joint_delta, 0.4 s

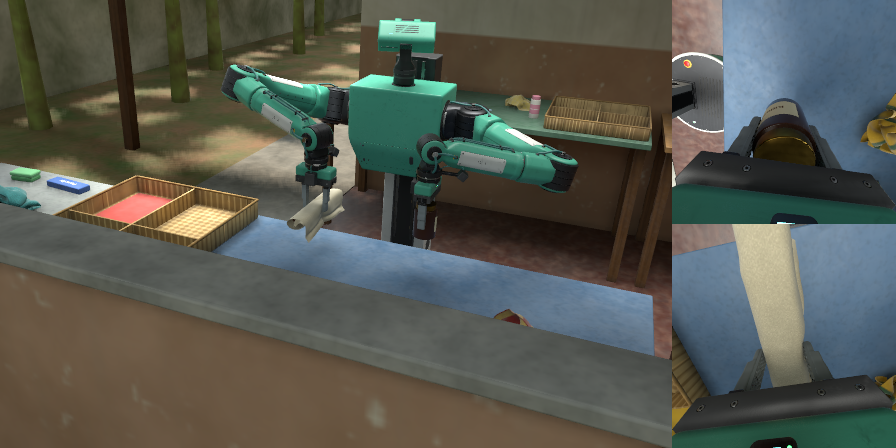R joints 111 28 -111 103 106 -76 70, 557 -90 162, 0 -1 -100, 0 100 -1, 51. L joints 82 51 -74 114 90 -102 -28, 527 235 168, 0 0 -100, 100 0 0, 64. Torso joints 554. Base. Camera 2156 650 903, -84 -35 -41, -40 92 2

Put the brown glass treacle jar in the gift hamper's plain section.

R500500500500500500501498 L501500501500501499500492 B500493500
